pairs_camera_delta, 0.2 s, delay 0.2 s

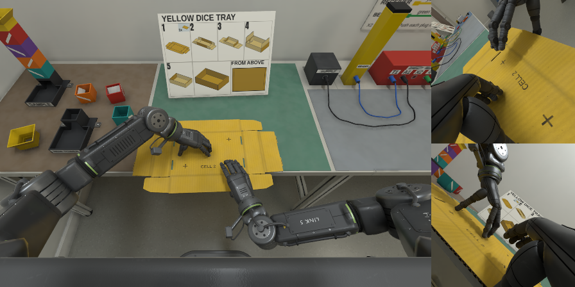R 38 112 647, -23 -10 97, -28 -95 -16, 81, tips 13 -11 103, 17 89 104, 3 90 105, -10 90 102, -24 88 86. L -73 35 702, 1 53 85, -100 2 0, 81, tips 13 11 103, 18 -89 104, 3 -88 105, -11 -90 102, -24 -88 86. Base. Head 0 57. Camera 1425, 0 -54 -84

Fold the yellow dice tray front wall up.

R: position x=+2 y=-4 z=-4 rotation rx=+0.0 ry=+0.0 rz=+0.0 thumb thumb_x=+0 thumb_y=+0 thumb_z=+0 index index_x=+0 index_y=+1 index_z=+0 middle middle_x=+0 middle_y=+0 middle_z=+0 ring ring_x=+0 ring_y=+0 ring_z=+0 little little_x=+0 little_y=+1 little_z=+0 | L: position x=+0 y=+3 z=+3 rotation rx=-0.3 ry=-0.8 rz=+0.7 thumb thumb_x=+0 thumb_y=+0 thumb_z=+0 middle middle_x=+0 middle_y=-6 middle_z=+0 | base forward=+0 left=+0 turn_left=+0.0 | head pan=+0.1 tilt=+0.0
